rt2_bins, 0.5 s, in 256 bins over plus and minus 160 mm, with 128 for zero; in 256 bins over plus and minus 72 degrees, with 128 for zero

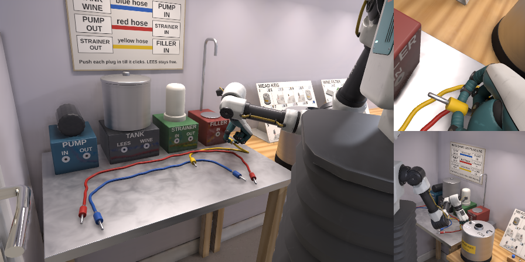R 355 -459 41, 31 7 -95, -62 -74 -26, 3, tips 18 33 106, 19 59 108, 6 45 63, -10 43 56, -22 42 51. Base. Camera 188 446 433, 30 -88 -35, -94 -34 6

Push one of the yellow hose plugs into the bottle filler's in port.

0 134 124 127 131 131 125 255 128 128 128 128 128 128 128 128 128 128 128 128 128 128 128 128 128 128
